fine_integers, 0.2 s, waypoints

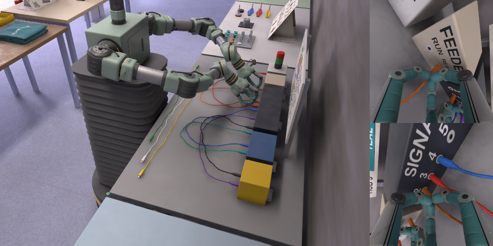R 660 131 41, 75 7 -66, -66 7 -75, 2, tips 0 -6 129, 9 4 132, -10 4 133. L 659 256 40, 71 -8 -70, 70 6 71, 1, tips 0 6 130, 9 -4 134, -9 -4 134. Base. Camera 733 -1166 896, -25 74 -62, 95 32 1
65994,13141,4063,-16531,17227,-6685,184,0,-621,12945,898,438,13212,-988,373,13252,65904,25560,3993,16997,17506,6262,134,0,626,13020,946,-407,13359,-860,-394,13378,0,0,0

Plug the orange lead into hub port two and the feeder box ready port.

65825,13143,4064,-16548,17218,-6661,0,0,-338,12804,-138,-36,12401,153,-139,12385,65822,25525,3956,17002,17504,6251,0,0,327,12922,-57,2,12663,139,95,12676,-19,-2,2
